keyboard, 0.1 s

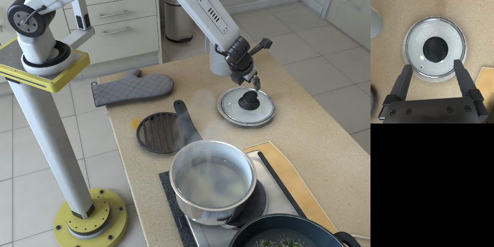R 194 636 810, 33 86 38, 70 5 -72, 68. Camera 783, 0 71 70, 100 0 0

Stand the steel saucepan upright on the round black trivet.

> a11 r16 s9 i3 e3 l1
